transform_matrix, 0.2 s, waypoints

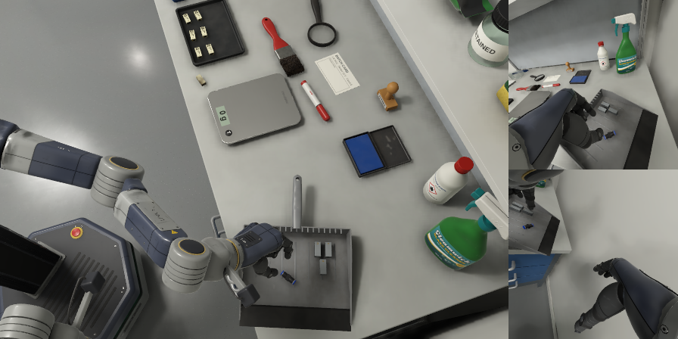R 592 5 173, 0 0 -100, 100 0 0, 96, tips 15 -12 123, 21 106 124, 4 106 125, -13 107 122, -28 104 102. L 730 284 135, 39 -1 -92, -23 -97 -9, 15, tips 15 -26 124, 15 -68 126, 6 -43 74, -10 -41 66, -22 -39 60. Camera 781 114 979, -21 35 -91, 89 45 -2
right matrix: -0.001 1.000 -0.002 0.592 1.000 0.001 -0.001 0.005 -0.001 -0.002 -1.000 0.173; gripper: 0.096; thumb: 0.015 -0.012 0.123; index: 0.021 0.106 0.124; middle: 0.004 0.106 0.125; ring: -0.013 0.107 0.122; little: -0.028 0.104 0.102
left matrix: 0.890 -0.231 0.392 0.730 -0.248 -0.969 -0.008 0.284 0.382 -0.090 -0.920 0.135; gripper: 0.015; thumb: 0.015 -0.026 0.124; index: 0.015 -0.068 0.126; middle: 0.006 -0.043 0.074; ring: -0.010 -0.041 0.066; little: -0.022 -0.039 0.060

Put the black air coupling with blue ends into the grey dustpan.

done
